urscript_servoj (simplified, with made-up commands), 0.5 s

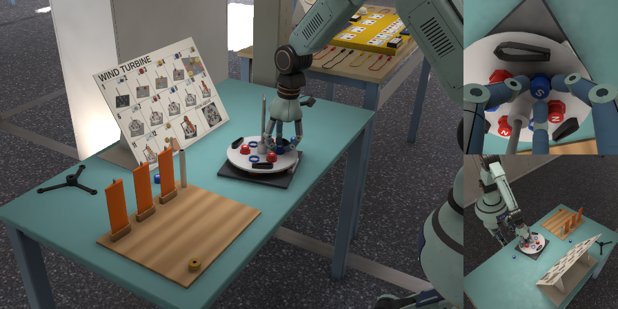R joints 13 27 106 10 34 -145, 466 -100 69, 7 4 -100, -55 83 0, 28, tips 0 -22 147, 19 11 147, -19 11 146. Torso joints 230. Base. Camera -2 970 713, 44 -75 -50, -86 -50 0
servoj([0.2310, 0.4737, 1.8480, 0.1733, 0.5991, -2.5227])
rq_move(205)
set_thumb([0.000, -0.022, 0.147])
set_index([0.019, 0.011, 0.147])
set_middle([-0.019, 0.011, 0.146])
set_torso([0.230])
set_base([0.000, 0.000, 0.0000])

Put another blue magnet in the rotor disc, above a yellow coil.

servoj([0.3086, 0.3787, 1.8964, 0.1881, 0.6555, -2.6049])
set_middle([-0.019, 0.010, 0.146])
